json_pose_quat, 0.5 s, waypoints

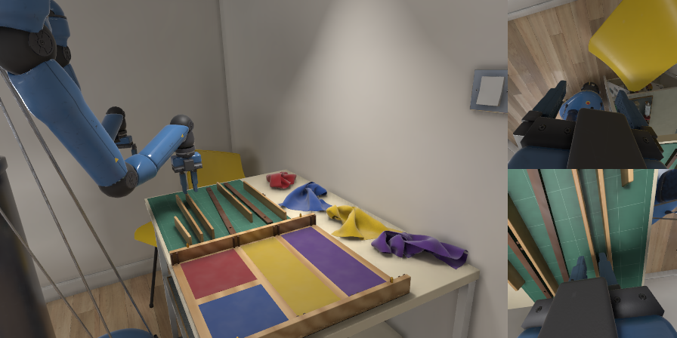R 425 107 868, 0 0 -100, -100 1 0, 26. L 246 639 864, 0 1 -100, 92 -39 0, 94. Base. Camera 195 -1021 1286, 37 88 -31, 91 -41 -7
{"right": {"position": [0.425, 0.107, 0.868], "rotation": [0.002, 0.703, -0.712, 0.001], "gripper": 0.026}, "left": {"position": [0.246, 0.639, 0.864], "rotation": [0.004, -0.833, -0.553, -0.001], "gripper": 0.094}, "base": [0.000, 0.000, 0.000]}

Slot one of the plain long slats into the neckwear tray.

{"right": {"position": [0.424, 0.107, 0.816], "rotation": [-0.002, 0.706, -0.709, -0.001]}}
